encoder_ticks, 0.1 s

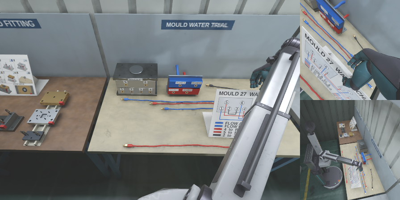R joints 37 103 259 10 -101 -43, 623 -394 278, -49 1 -87, 86 18 -48, 40, tips 15 20 122, 21 75 123, 4 75 123, -12 76 120, -28 77 107. Torso joints 695. Base. Camera 32 171 823, 66 2 -75, 2 -100 0
2464,3214,259,2159,903,1561,40,15,20,122,21,75,123,4,75,123,-12,76,120,-28,77,107,695,0,0,2048

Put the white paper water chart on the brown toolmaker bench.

2472,3195,244,2155,917,1549,40,15,19,122,21,75,123,4,75,123,-12,76,120,-28,77,107,695,0,0,2048
